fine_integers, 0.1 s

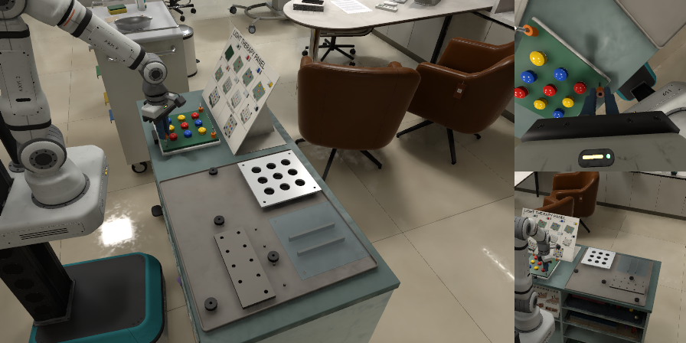R 386 90 81, 0 0 -100, -60 -80 0, 14. Base. Camera 452 -918 781, 18 73 -66, 97 -22 1
38601,8967,8052,-29806,9890,43,1417,0,0,0

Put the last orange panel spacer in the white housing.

38667,8845,7634,-29822,9905,37,0,1,4,0
